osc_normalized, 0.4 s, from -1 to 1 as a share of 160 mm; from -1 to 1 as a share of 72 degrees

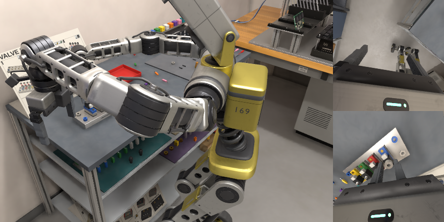R 576 -35 98, 0 0 -100, 73 68 0, 29. L 385 383 317, 0 0 -100, 0 -100 0, 110. Base. Camera -65 878 805, 24 -77 -59, -95 -30 1

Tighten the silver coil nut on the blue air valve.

[0.000, 0.001, 0.000, 0.000, -0.001, 0.671, 0.48, 0.000, 0.000, 0.000, 0.000, 0.000, 0.000, -1.00, 0.000, 0.000, 0.000]
